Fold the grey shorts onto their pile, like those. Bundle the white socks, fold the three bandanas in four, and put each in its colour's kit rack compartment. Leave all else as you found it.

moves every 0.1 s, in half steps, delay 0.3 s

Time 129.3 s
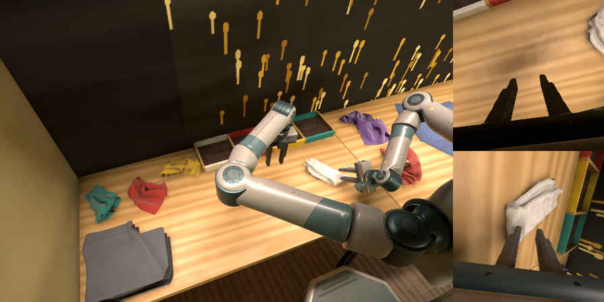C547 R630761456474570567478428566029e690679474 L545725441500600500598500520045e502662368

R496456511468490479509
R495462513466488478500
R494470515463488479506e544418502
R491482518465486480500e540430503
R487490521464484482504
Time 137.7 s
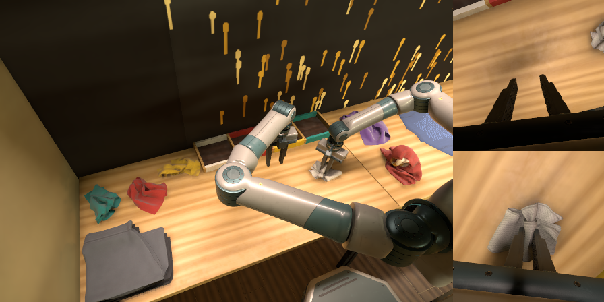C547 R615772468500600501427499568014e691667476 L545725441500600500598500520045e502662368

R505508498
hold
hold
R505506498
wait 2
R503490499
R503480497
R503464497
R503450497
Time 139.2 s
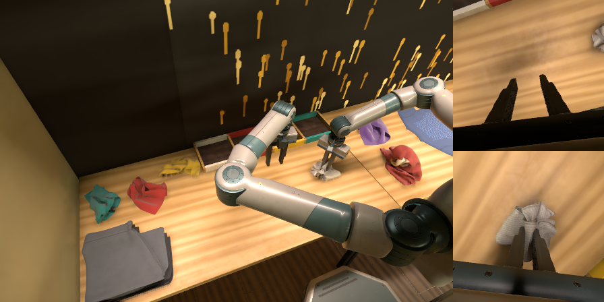C547 R615765468500600500427500568013e692663476 L545725441500600500598500520045e502662368

R485432500500536500500
R480440501500536500500
R480446501500534500500
R481458499500528500500
R486468499500522500500
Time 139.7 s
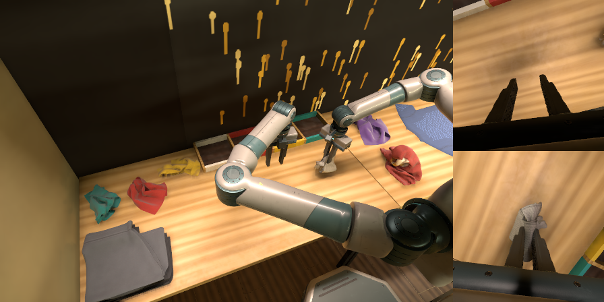C547 R613751468500600500441500581013e692654476 L545725441500600500598500520045e502662368

R492480499
hold
hold
R503498499
R503498499502502501500
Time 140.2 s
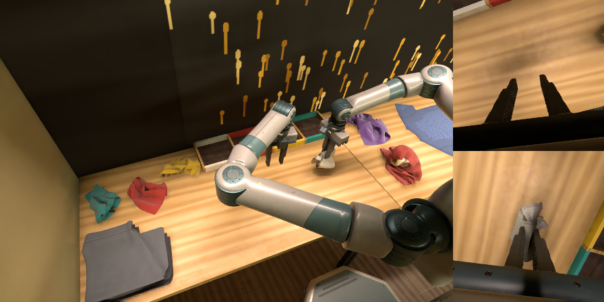C547 R609744468501600500454500589013e690650475 L545725441500600500598500520045e502662368

hold
hold
hold
hold
hold
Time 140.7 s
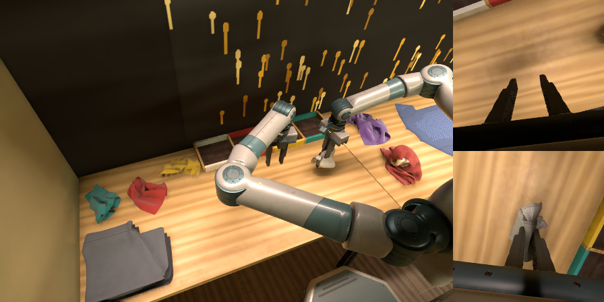C547 R609744468500600500455500589013e690650475 L545725441500600500598500520045e502662368

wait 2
B500501500
B500503500
B501504500
B501505500
B501505500
B501506500
B501507500
B501509500
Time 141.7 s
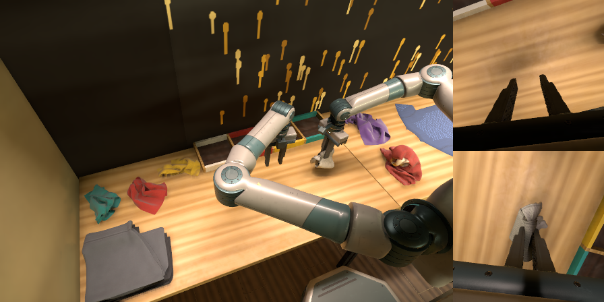C547 R608744468500600501455500589013e688650475 L544725441500600500598500520045e500662368

B501509500
B501509500
B501510500
B502511500
B502511500
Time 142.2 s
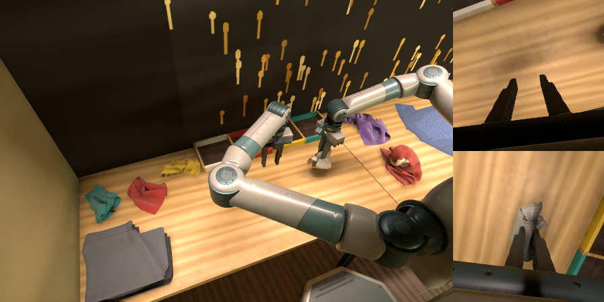C547 R604744467500600501455500589013e685650474 L540725440500600500598500520045e497662367

B502511501
B501511500
B501511500
B501511500
B502511500
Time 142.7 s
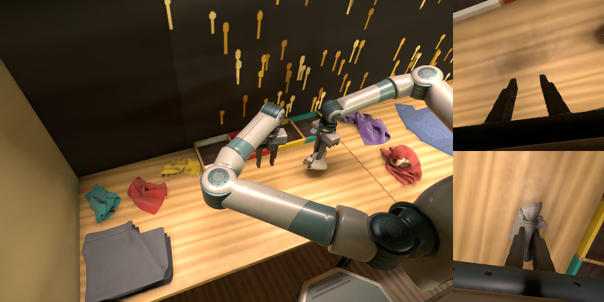C547 R598744466500600500455500589013e678650472 L534725439500600500598500520045e490662365

B502511500
B502511500
B502511500
B501510500
B501509500
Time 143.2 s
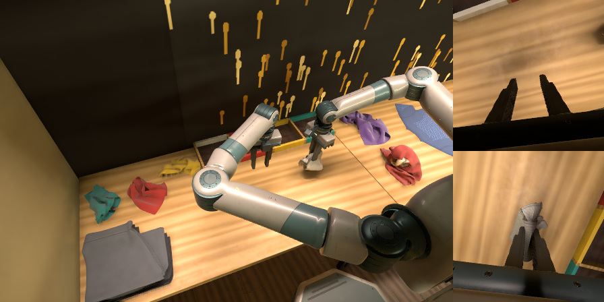C547 R593744464500600501455500589013e673650471 L529725437500600500598500520045e485662364

B501508500
B501508500
B501507501
B501506500
B501505500
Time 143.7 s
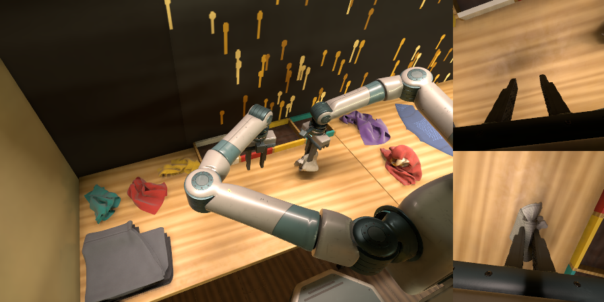C547 R588744463500600501455500589013e669649470 L524725436500600500598500520045e481662363

B500504500
B500503500
hold
hold
B501505500
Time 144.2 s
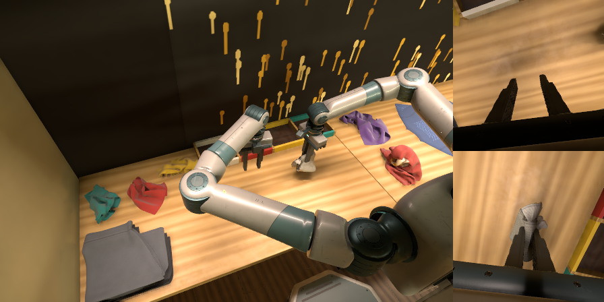C547 R585744462500600500455500589013e666650469 L521725436500600500598500520045e478662362

B502514500
B504526500
B505537501
B507548501
B508556501
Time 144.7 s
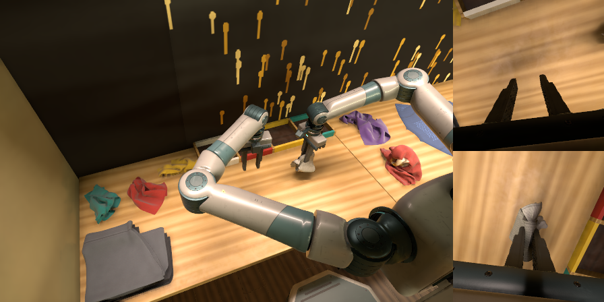C547 R584744462500600500455500589013e663650469 L520724435500600500598500520045e476662362

B509561500
B509565500
B510568501
B510568501
B509566501
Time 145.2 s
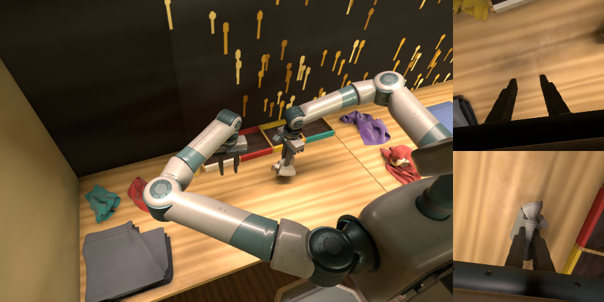C547 R558744456500600500455500589013e639650463 L495725429500600500598500520045e451662356

B508562501
B508556501
B507548500
B506539500
B504528500
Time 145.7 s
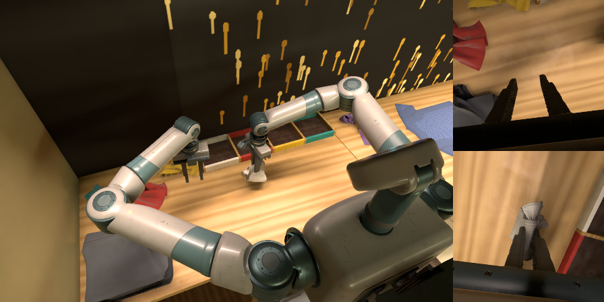C547 R524744448501600501455500589013e605650455 L461725421500600500598500521045e418662347

B502517500
hold
hold
hold
hold
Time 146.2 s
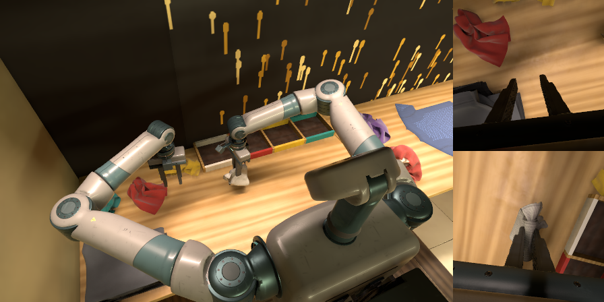C547 R507744444501600501455500589013e588649451 L443725416500600500598500521045e400662343

hold
hold
hold
hold
hold
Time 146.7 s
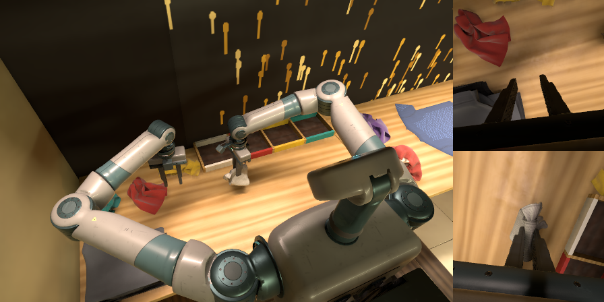C547 R507744444500600500455500589013e587650451 L443725416500600500598500521045e400662343

hold
hold
hold
R500494504501506503500
R496490511500514504500
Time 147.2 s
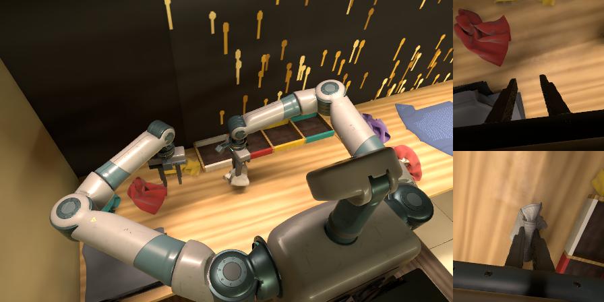C547 R507744444500600501455500589013e587650451 L443725416500600500598500521045e400662343

R492484520501524507500
R487480527501532509500
R482476534502538512500
R477474540504544512500
R475474542503546514500
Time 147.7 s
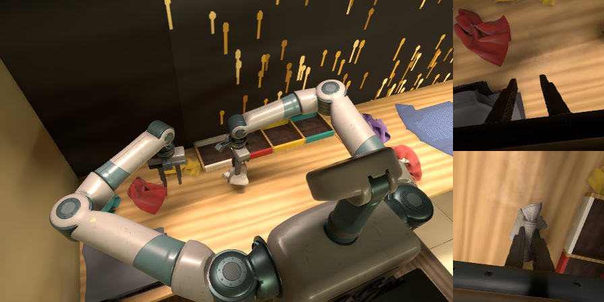C547 R506743445499600501460499591013e588649451 L443725416500600500598500521045e400662343

R474476543503548514500e498494499
R474480543503548514500e496494499
R475482546503548514500
R475484546503548514500
R474486548503548514500
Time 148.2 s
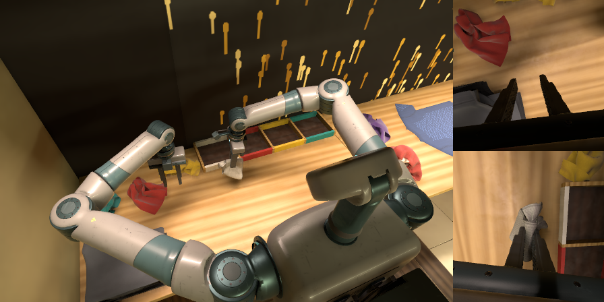C547 R501738453491599504490495599013e589648451 L443725416500600500598500521045e400662343

R474488548503548514500
R472490547503548514500
R473492545503548514500
R472492547502548516500e482504497
R472496549498546516500
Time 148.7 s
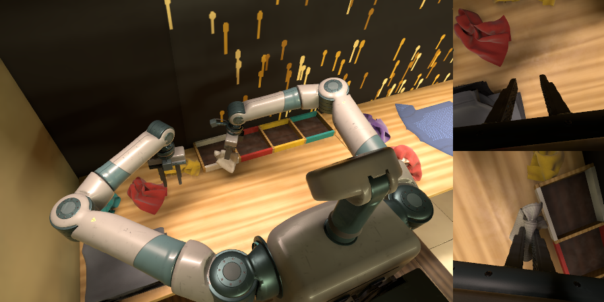C547 R496736462485598509519494598013e589648451 L443725416500600500598500521045e400662343

R468496552493544519500
R465500555487542521500
R460502557482542523500
R461504560481542525500
R462508558480540524500
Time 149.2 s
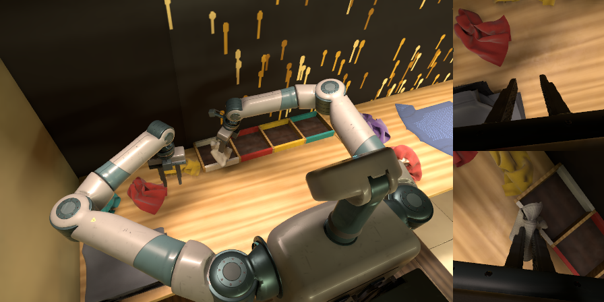C547 R490735472479597514549498587013e587649450 L443725416500600500598500521045e400662343

R464510557481540525500
R466512553480540524500e480550496
R468514552481540525500e480546496
R472516547480540524500e483546495
R479520537481538525500e492544499
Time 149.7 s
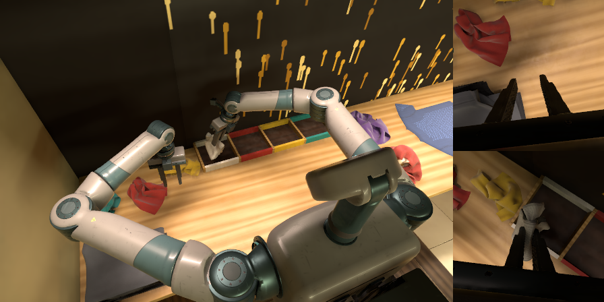C547 R482736483468594509570517570013e584657451 L443725416500600500598500521045e400662343

R486526529481536525500
R494548521483522527500
R500570515483510532500
R510590513484498535500
R519596512486494535500
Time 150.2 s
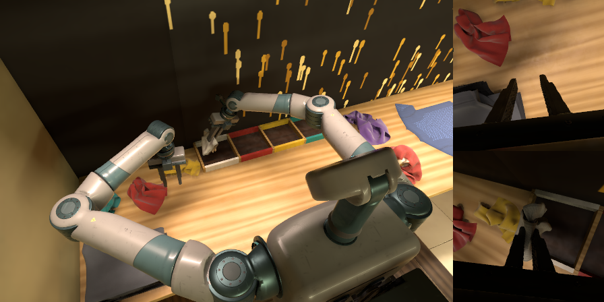C547 R476740492455589507581537546013e583665450 L443725416500600500598500521045e400662343

R533586515488492534500
R546572519489492532500
R552552521491494529500
R549536517491494522500
R536522512
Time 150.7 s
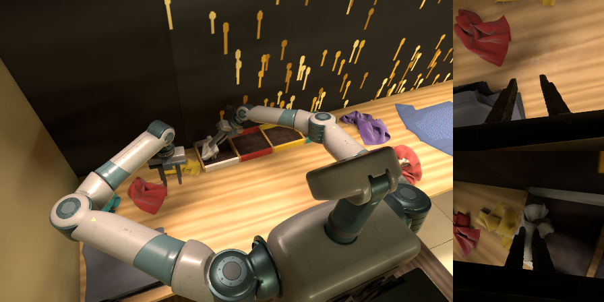C547 R477756495438578498571558540013e589686449 L443725416500600500598500521045e400662343

hold
hold
hold
R501496496
hold
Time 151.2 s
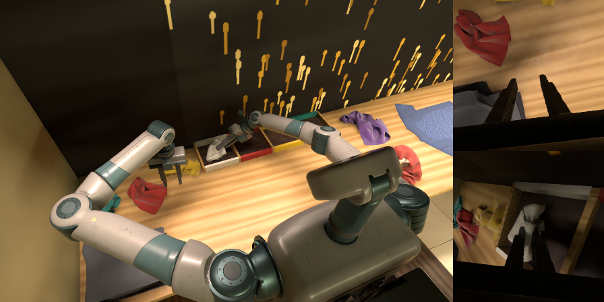C547 R485764499428569492561569539013e594698446 L443725416500600500598500521045e400662343

hold
R501496496499500502500
R502494494
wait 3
R511504500
R516512502
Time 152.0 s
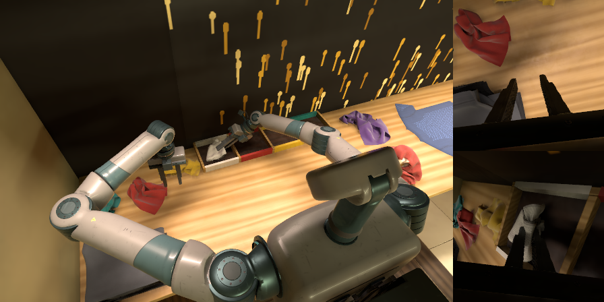C547 R485764498428568492561569539013e595698446 L443725416500600500598500521045e400662343

R516514502
R511508500500500500515
R501498496500500500514
R495490491500500500524e490490503
R494484489
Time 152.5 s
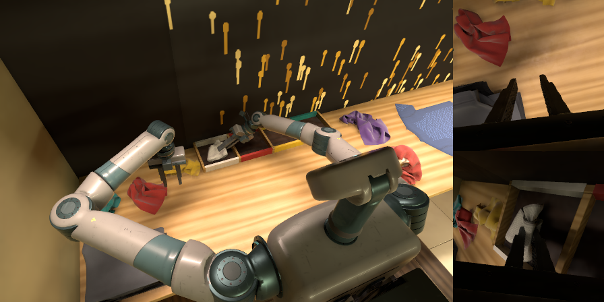C547 R487766499427568491561569539013e595699446 L443725416500600500598500521045e400662343

R496480490
R507474492
R520466497
R540456501
R551450503
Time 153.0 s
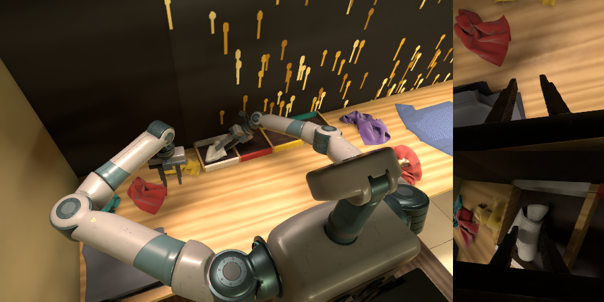C547 R486764498428568491561569539040e597697447 L443725416500600500598500521045e400662343

R545448501501502496500
R533448498504502491500
R525442493507504481500
R526432489510506474500
R533420483513508467500e515390521
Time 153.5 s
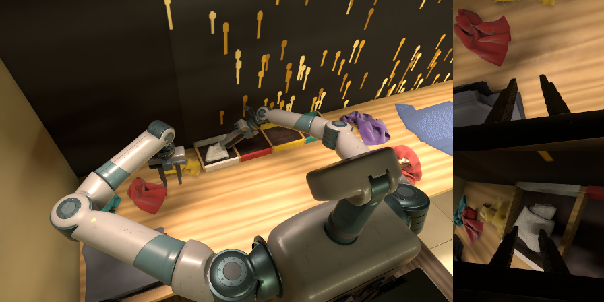C547 R493756498428569492562568539040e605693449 L443725416500600500598500521045e400662343

R541416480515510463500e512378518
R547422474513510462500e510380513
R554436472510510463500e505394509
R562450469504506467500
R566456464501504470500
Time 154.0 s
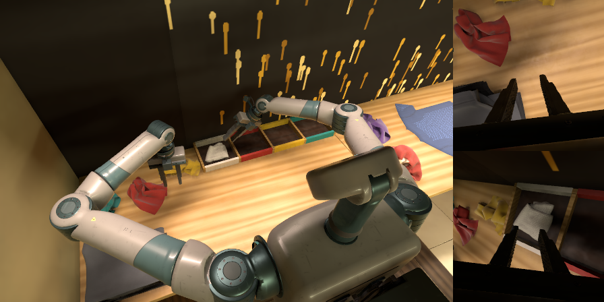C547 R498743496442582501575552540040e611676453 L443725416500600500598500521045e400662343

R575464459498502473500
R580468452497500475500
R587470449495500474500
R594472443494500476500e543454494
R603474438495500474500
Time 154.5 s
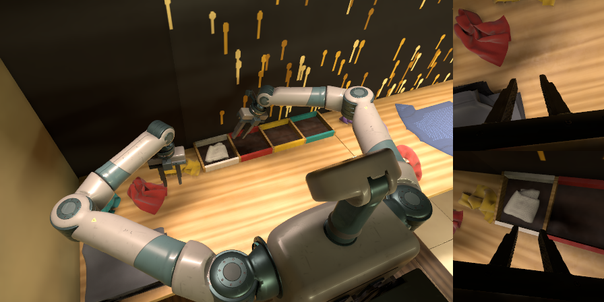C547 R510733489461592506586534538040e615658454 L443725416500600500598500521045e400663343

R609474432495500474500
R616478426495500474500
R624478422495500474500
R629480420494500476500e573468480
R633480420494500476500e574466476
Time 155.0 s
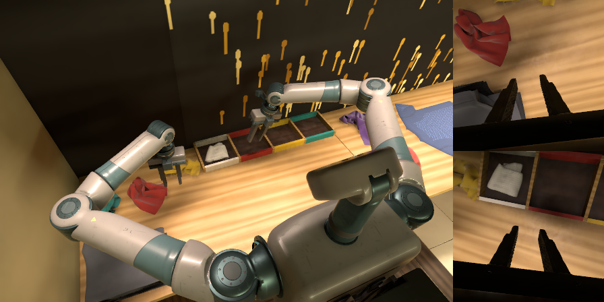C547 R529728478476597504590520538040e625649452 L443725416500600500598500521045e400662343

R632486419494500476500
R624490422494500478500
R605496432495500481500
R581498444495500485500
R552500463
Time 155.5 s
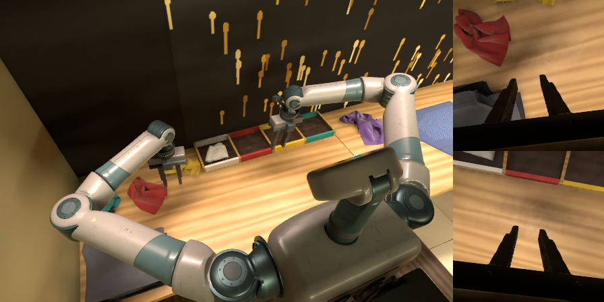C547 R554725463492600502593507537040e641642448 L443725416500600500598500521045e400662343

hold
hold
hold
R501498496
hold
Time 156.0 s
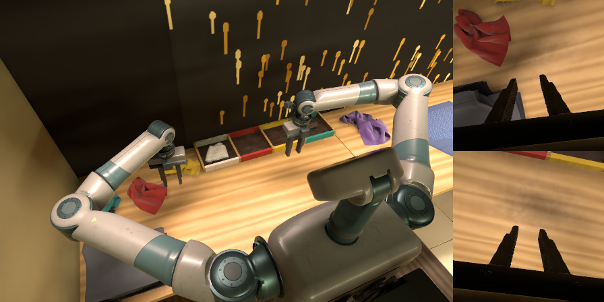C547 R567725455499600500593501537040e650640444 L443725416500600500598500521045e400662343

hold
L496498499500506500500
L490500498500512500500
L482502497500522500500
L475504497500532500500
L471508497500540500500
L467512496500544500495
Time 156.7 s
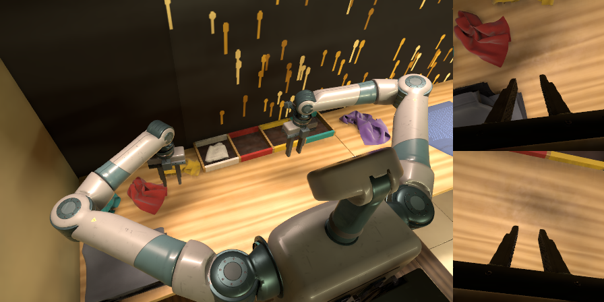C547 R567725455500600500593500537040e650640444 L442725416500600500599500517045e400662343

L467516496500546500500
L465520495502548501500
L465524495502548501500
L465530497502548501500
L465534497500548500500
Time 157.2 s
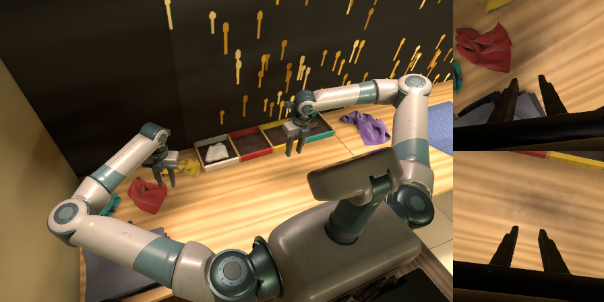C547 R567725455500600500593500537040e650640444 L437727416500600499599500490040e399664340

L467540497500548500495
L468542498500548500500
L468546498501548503500e499516493
L468548498501548503500e500516496
L468550500502548501500e500516496
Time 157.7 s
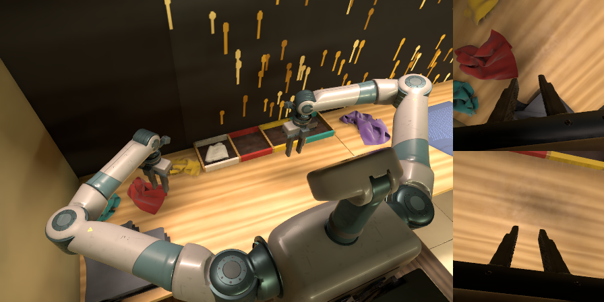C547 R567725455500600500593500537040e650640444 L430734416500600500591499458035e398667337

L468552500500548500500e501518498
L470556501500548500500
L472558500500548500500
L475560498502548501495
L477562499502546501500
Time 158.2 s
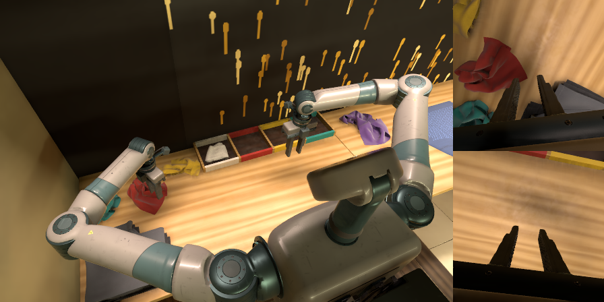C547 R567725455500600500593500537040e650640444 L423745416500600500570500429035e397670335

L477568499502542501500
L478576502502536501500
L480584501500526500500
L484578502502518501500
L489566500501512503500
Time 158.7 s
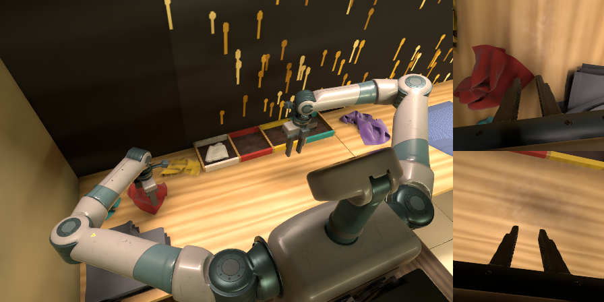C547 R567724455500600500593500537040e650640444 L418758416500600500545500411030e398676334

L494540500501508503500
L498520499
hold
L501500498500500500500
hold
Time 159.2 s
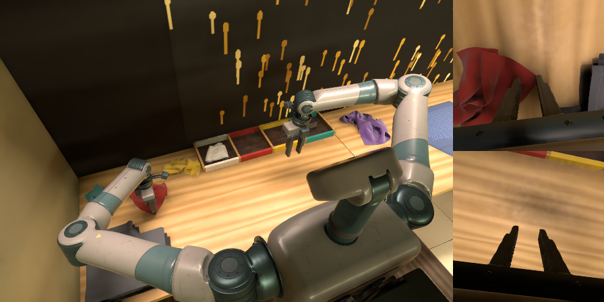C547 R567725455500600500593500537040e650640444 L415770417500600500537500407030e399681335

hold
L501502498
L501510498
L501516498
L503520499
L503518499
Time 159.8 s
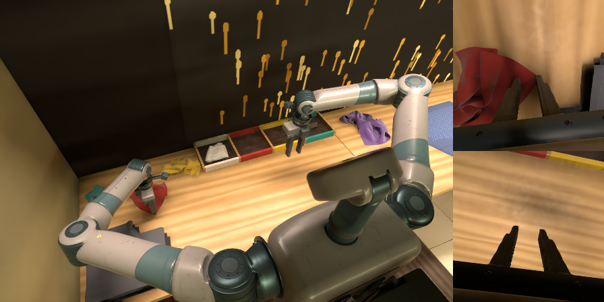C547 R567725455500600500593500537040e650640444 L415771417500600500537500407030e399681335

L503514499
L501510498
L501508498
hold
hold
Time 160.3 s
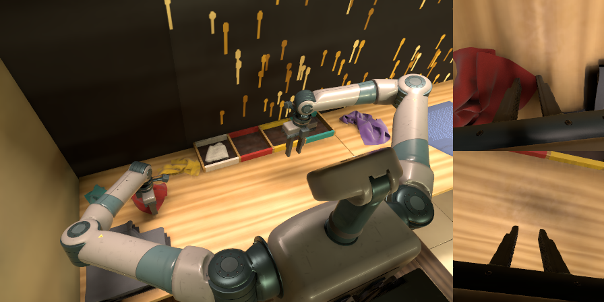C547 R567725455500600500593500537040e650640444 L415774417500600500537500407030e400683336

L501506498500500500494
L500506500
L499504504500500500495
L498504506
L498504506500500500495
